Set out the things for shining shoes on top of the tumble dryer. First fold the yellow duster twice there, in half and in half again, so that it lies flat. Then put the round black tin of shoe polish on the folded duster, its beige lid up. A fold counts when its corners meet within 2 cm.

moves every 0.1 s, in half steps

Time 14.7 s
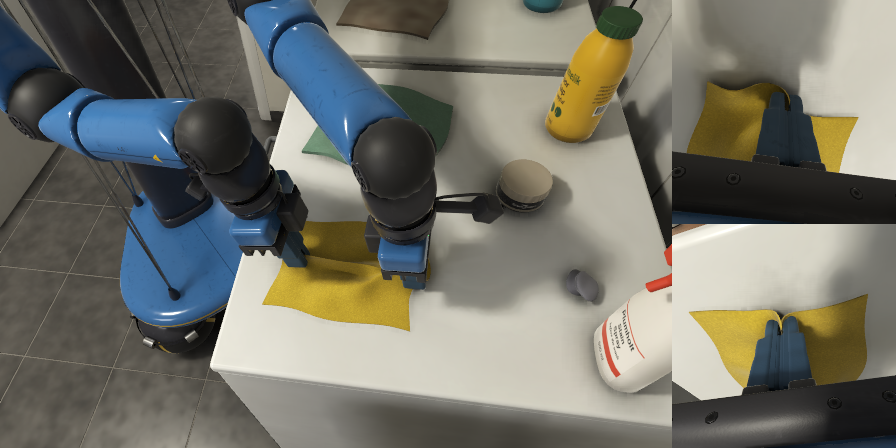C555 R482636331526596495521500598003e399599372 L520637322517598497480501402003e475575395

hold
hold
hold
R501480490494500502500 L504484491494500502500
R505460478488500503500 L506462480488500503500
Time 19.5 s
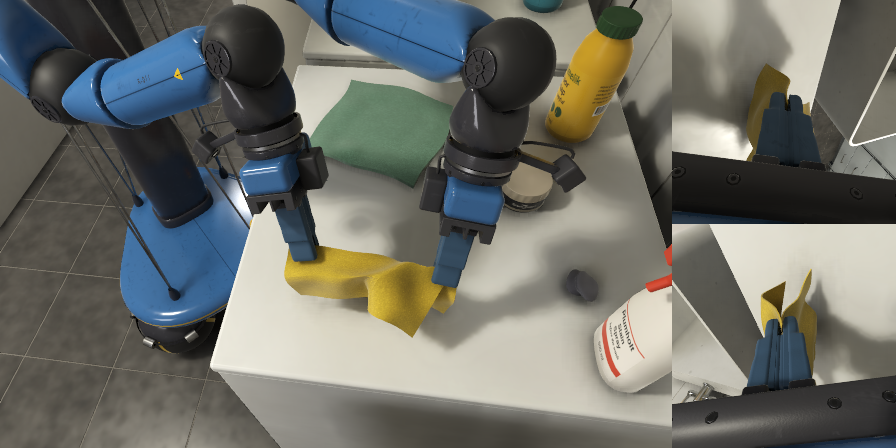C555 R487615320518588457519540590003e408594375 L526615311485591462481460410003e487568398

hold
hold
R500500500
hold
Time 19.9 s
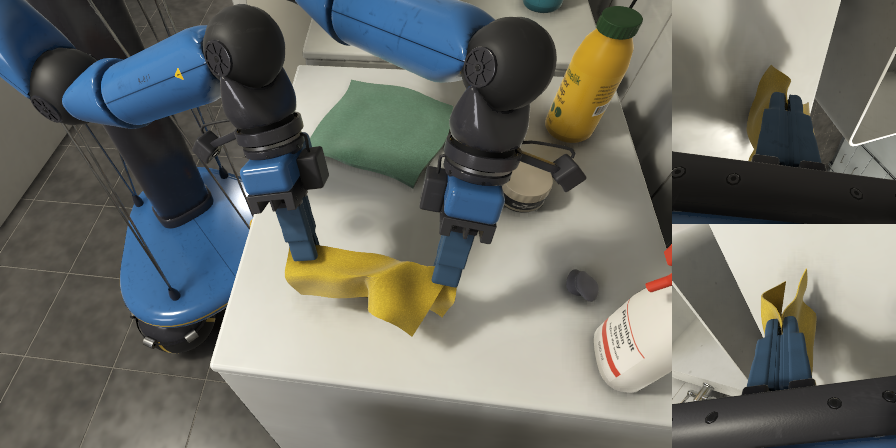C555 R487615320518588457519540590003e408594375 L526615312485591462481460410003e487568398

hold
hold
hold
hold
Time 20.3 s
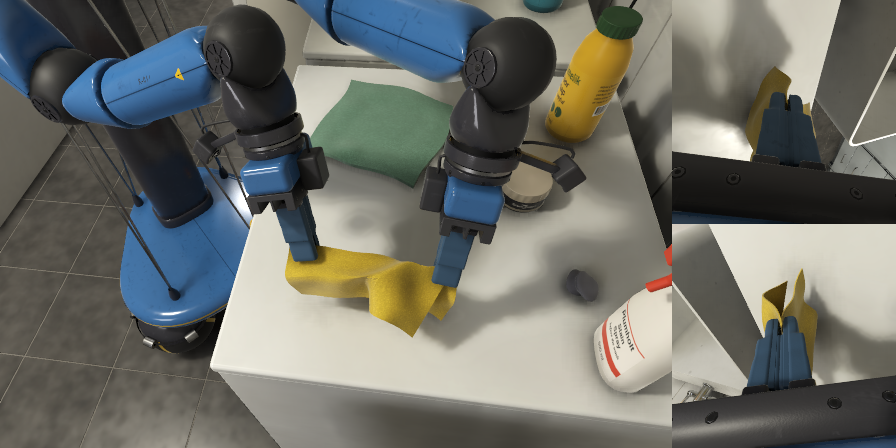C555 R487615320518588457519540590003e409594375 L526615312485591462481460410003e487568398

hold
hold
hold
hold
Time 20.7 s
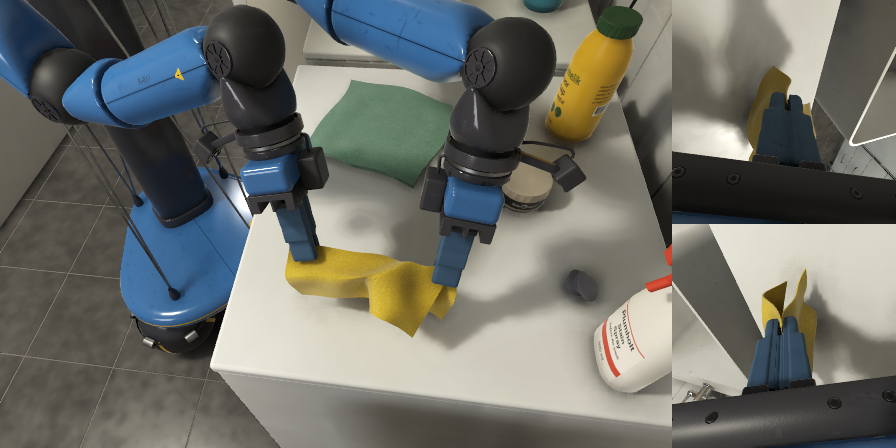C555 R487615320518588457519540590003e409594375 L526615312485591462481460410003e487568398

hold
R502514515 L502514515
R505528530 L507528529
R509536540 L509538540
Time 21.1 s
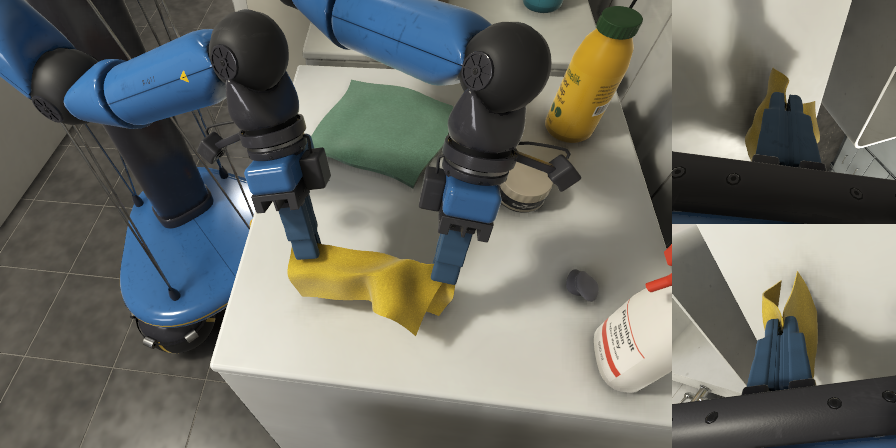C555 R487618323518588457519540590003e408595376 L526619314486591462481460410003e487572401

R510538541502500499500 L510538541503500501500
R508540542504500500500 L508540542504500500500
R509540540506500498500 L507538541506500498500
R508538538506500498500 L508540538506500498500
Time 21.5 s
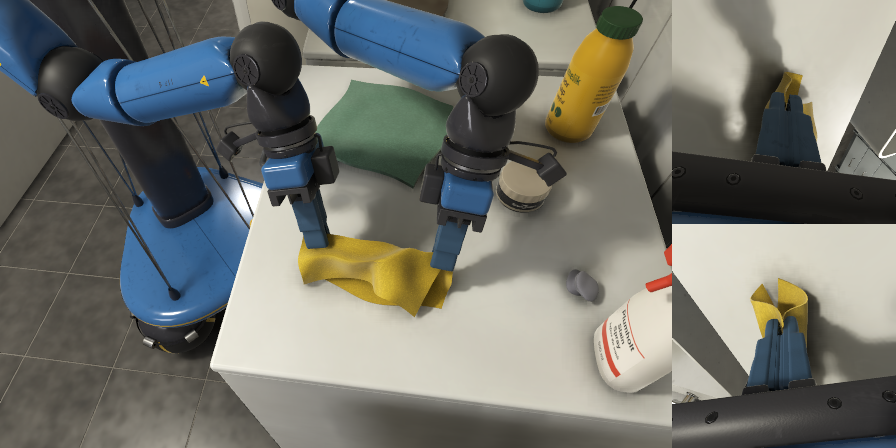C555 R490627332518589459519538591003e406597381 L528627324486593465481463409003e486579406

R507536533504500500500 L507536533504500500500
R507532529504500500500 L507532529504500500500
R506528527 L507528526504500500500
R502518515502500499500 L505516516
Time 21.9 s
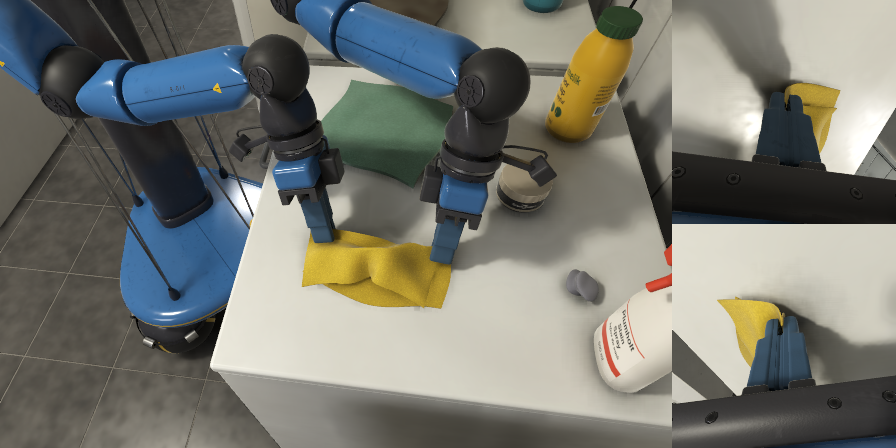C555 R491634339519590462519535592003e405598383 L530634330486594468481466408003e486583410

L500506504
hold
hold
hold
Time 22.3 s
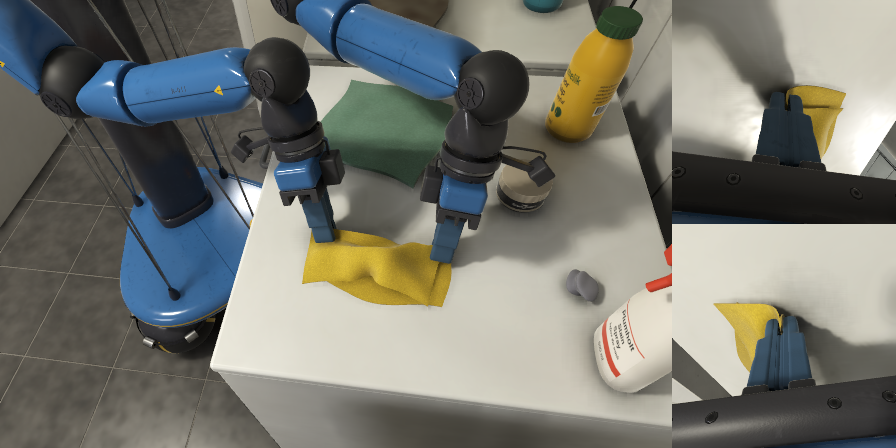C555 R491635339519591462519534592003e405598383 L530635331486594468481466408003e486583410

hold
R500498504500500500513 L499498503500500500513
R502496506500500500528 L500496504500500500528
R502494506 L502496506
R502494506500500500540 L502494506500500500540
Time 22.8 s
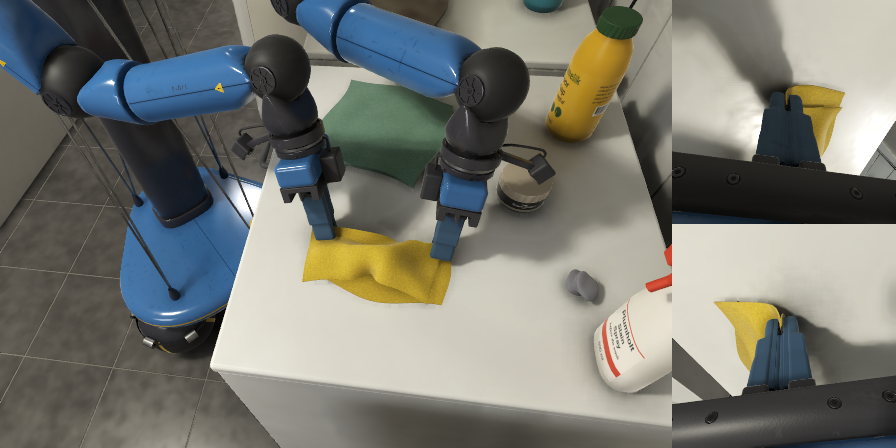C555 R491634340519591462519534592005e405598384 L530635332486594468481466408003e486583411

R502494506500500500540 L502492506500500500540
R502488506503500501535 L502488506502500499537
R500472507506500498500 L501474509506500498500
R501458509510500496509 L501458509510500496513
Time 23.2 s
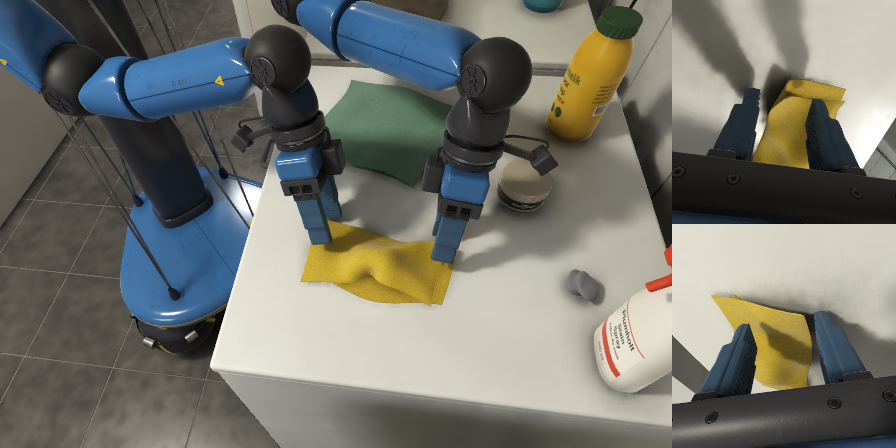C555 R492631342519591464520532593054e406598383 L530632333487594470481468407043e486584411

R503454508511500498500 L500454507511500498500
R502460506509500499500 L500460507509500499500
R500478504506500498500 L502476503506500498500
R501492502
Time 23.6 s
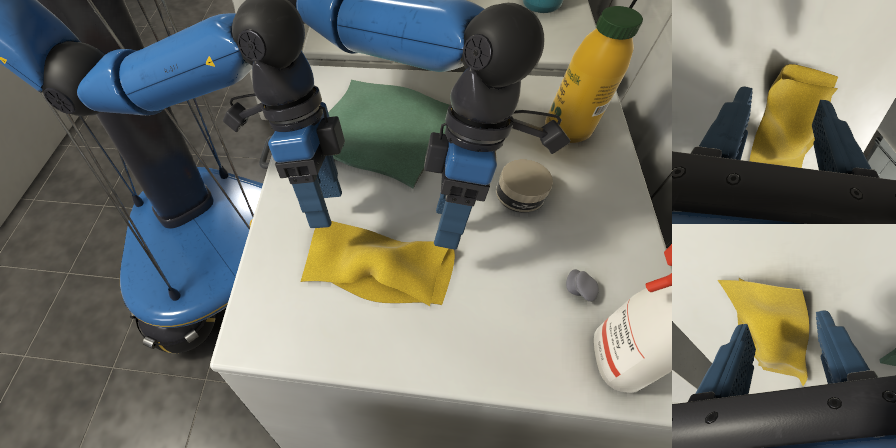C555 R492623343520593470520526594057e408596382 L530624335488596476481474405055e487581409

hold
hold
hold
hold
R500504500506500501488 L497502499505500497488
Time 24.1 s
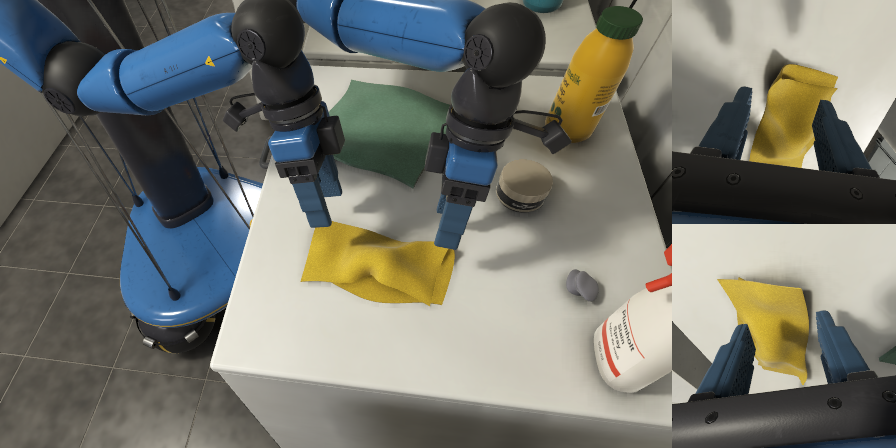C555 R492623343521593471520525595057e408596382 L531624334489597477480475405056e487581408

R501508502512500504473 L498508497510500494473
R503510501515502505500 L498510494512500492500
R503512501516502506460 L498510494515500493460
R503512501516502506460 L497510495515500493460
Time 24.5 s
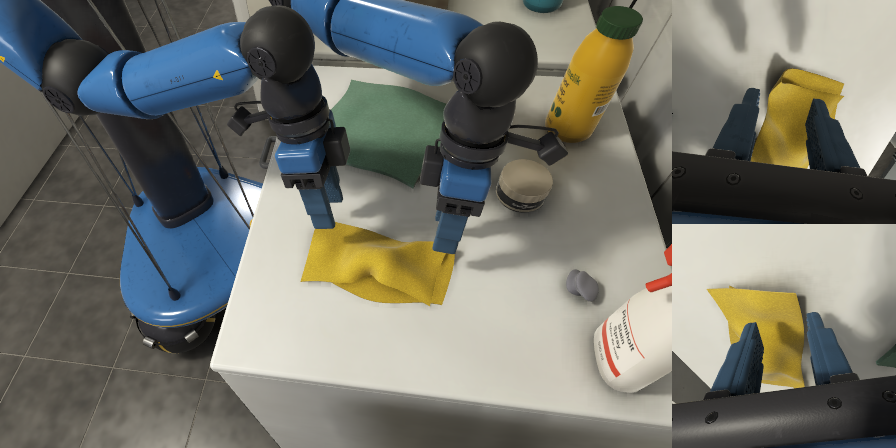C555 R493626343516597481520515597034e410593379 L530626333493599487479486403036e486578405

R502510503517502504466 L497510495513500491463
R502510503517500504500 L497510495511498491500
R501506502512500504500 L498508497510498494500
R500504500507500503500
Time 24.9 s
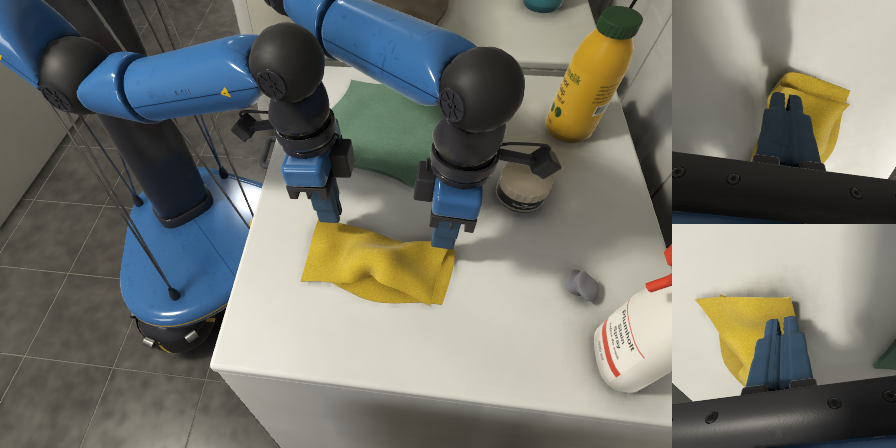C555 R493628344513599491520506598004e413590376 L530628332499600495480495402002e484574401

R500500500503500501500
hold
R501498502
R501502502 L498500501
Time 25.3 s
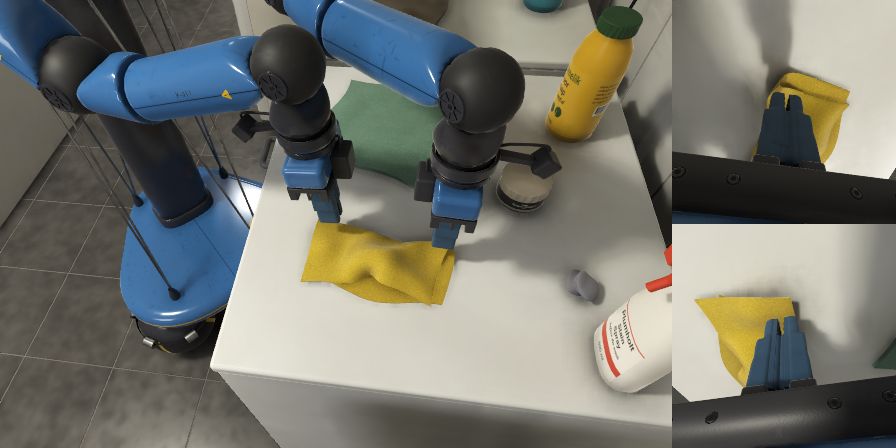C555 R493628344513599492520505598004e413590376 L530628332499600495480495402002e484574401

R502510503 L496510505
R503520508 L495520508
R504520514 L499520513
R505514516 L501514516
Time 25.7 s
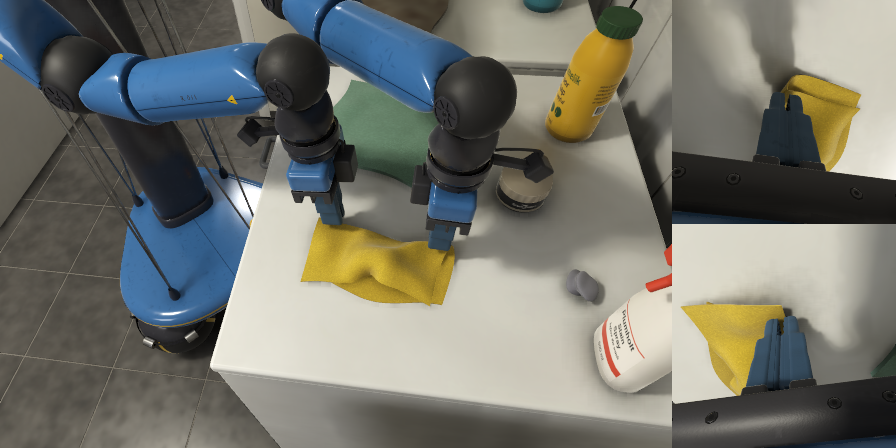C555 R494632346513599492520505598004e413591377 L529632334499600495480495402002e484576402

R506510517 L502510518
R505508518 L504508517
R504510517 L504510517
R504512517 L504512517
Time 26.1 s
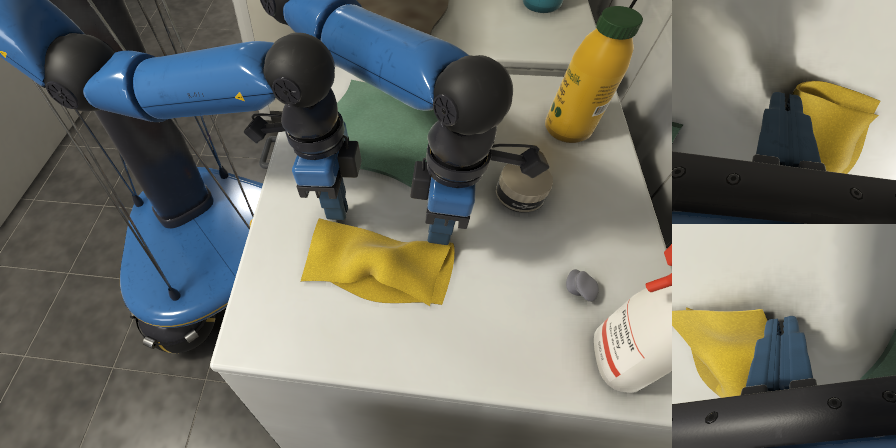C555 R495633349513599492520505598004e413591378 L530634338499600495480495402002e483580405

R504512514 L506510513
R504506510 L505508511
R502486506 L503488508
R499464503 L499464503
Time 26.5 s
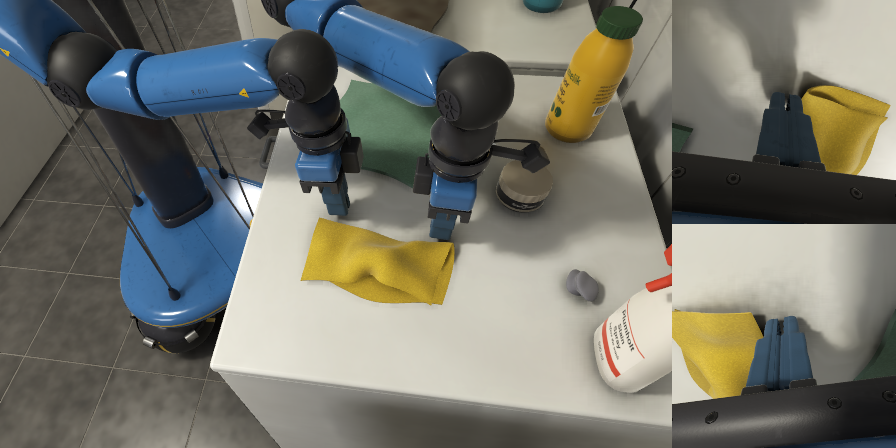C555 R496633351513599492520505598004e413591379 L531633340499600495480495402002e483582407

R500454500 L500452500
R500456500 L500456500
R500472500 L500474500
hold
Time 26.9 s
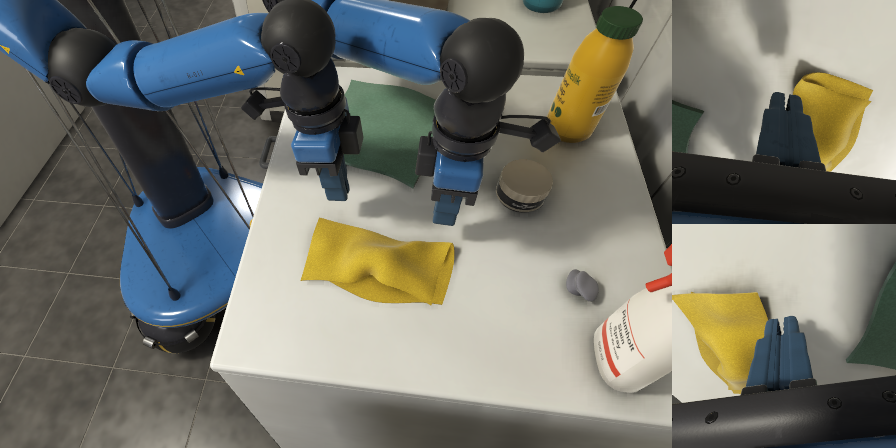C555 R496625351513599492520505598004e415590379 L531626340499600495480495402002e484580406

hold
R495506482502500499500 L492504484497500499500
R489510464 L482510469496500500500
R483514451504500500500 L476514458494500502500
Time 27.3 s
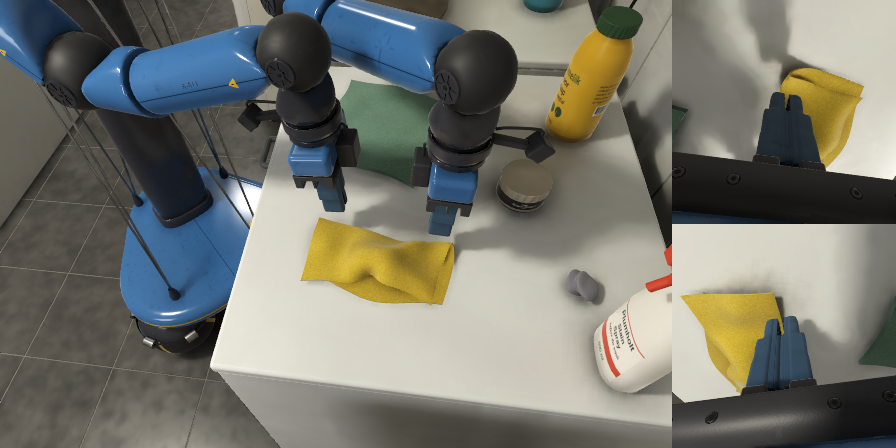C555 R495627348513599493520504598004e414590377 L529627337498600493480493402002e483580405

R483514444506500498500 L475516450493500500500
R484514441504500500500 L474518448491500501500
R484516449504500500500 L475518454492500503500
R491520468 L483520470
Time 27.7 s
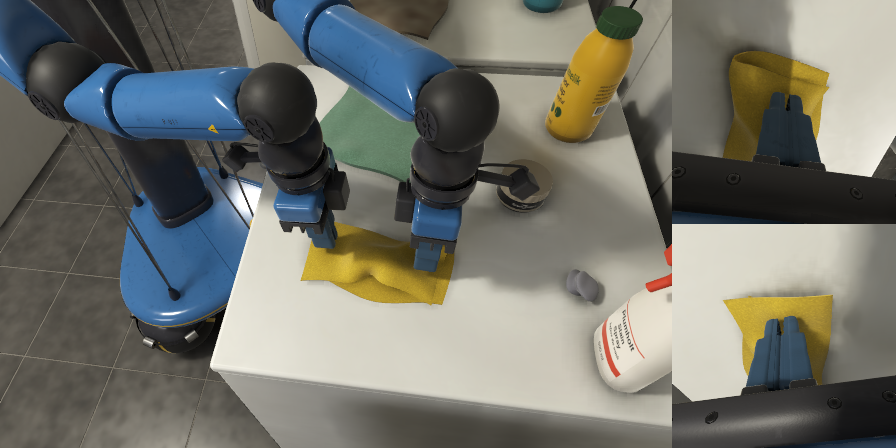C555 R491631334514599497520500598004e412589370 L523632325497599488480487403002e482576400

R498524489 L493522485497500499500
R500526500 L498522494
R499524503 L499520498
R500514507 L502512499
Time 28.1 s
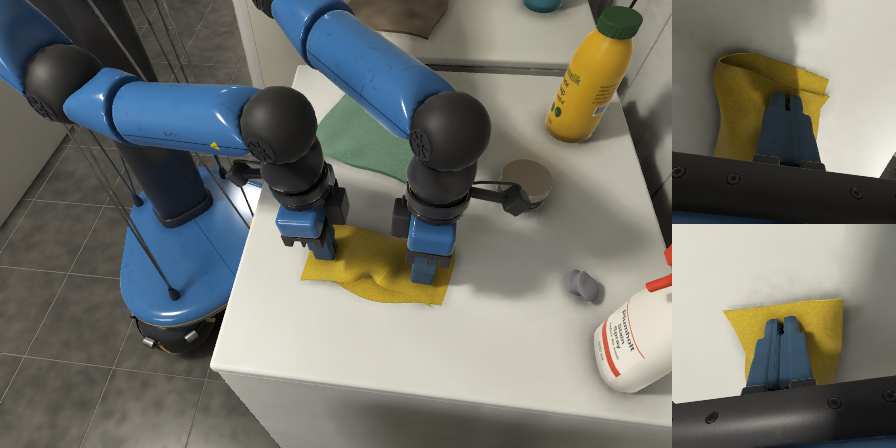C555 R491636334514599497520500598004e412589370 L523637324498599487480487403002e481575399

R503504512 L506504498
R502502515500500500497 L508502502
R504502514 L508502502
R504502514 L510502501
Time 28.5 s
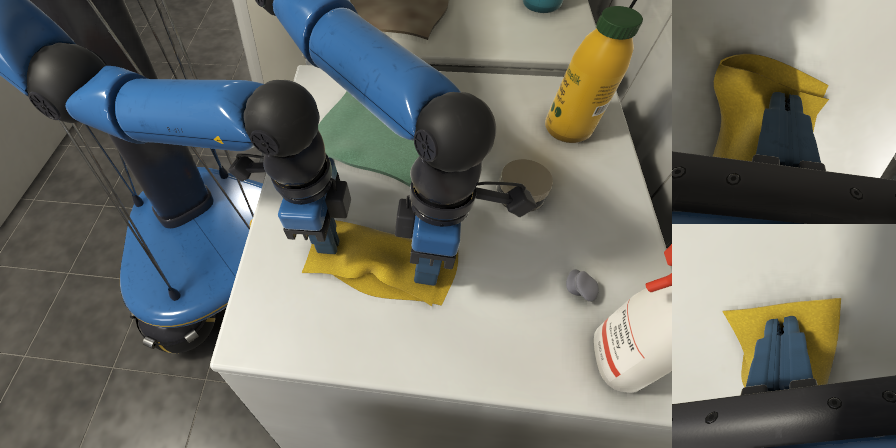C555 R492636337514599497520500598004e412590371 L524637324498599487480487403002e482573398

R505500516500500500509 L510502501
R504500517 L510502501
R504502514 L510502501
hold
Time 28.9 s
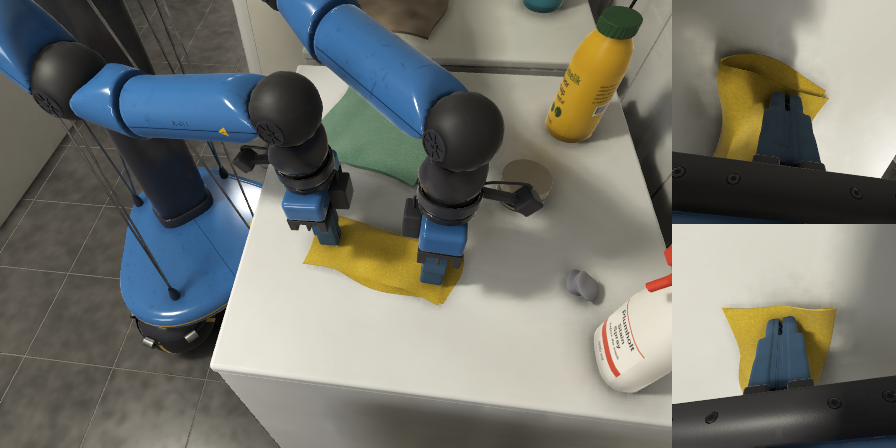C555 R493636340514599497520500598003e412590373 L526637324498599487480487403002e484572398

R501500502
hold
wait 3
R500486500500500500506 L501488502500500500506
R497472499500500500519 L501474502500500500519
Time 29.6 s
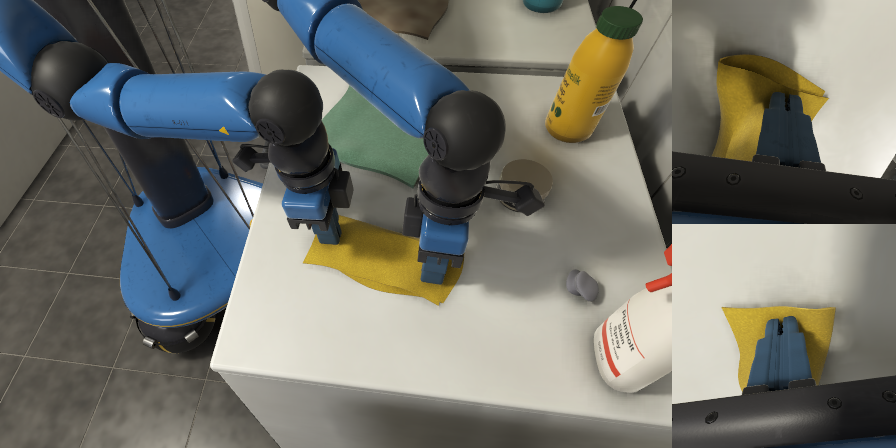C555 R492635340514599497520500598003e412590373 L526636324498599487480487403002e484572398

R494468499501500497500 L502470503
R492474498500500496534 L502472506500500500534
R489478498500500496500 L502476506
R489480498500500496523 L502478506500500500522
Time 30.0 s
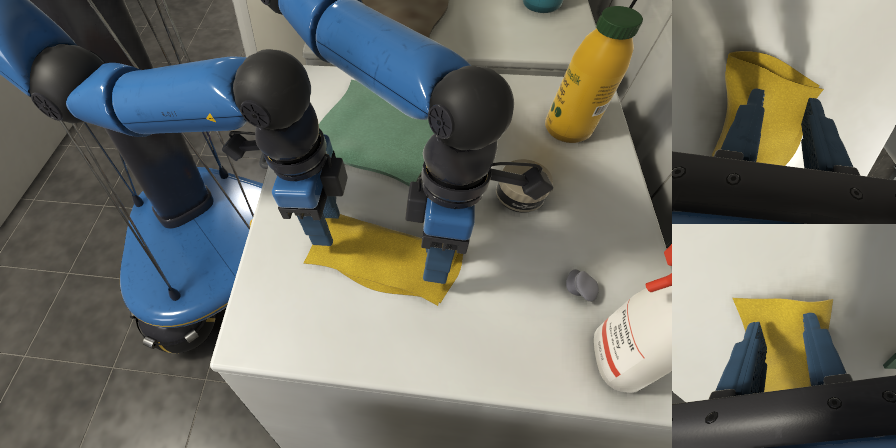C555 R491629340517599497520500598037e410592373 L527630325498599487480487403036e484573399

R491480496500500496500 L502480506
R492480498498500497512 L502480506500500500512
R492482498498500497500 L500484504
R493486500 L500486504
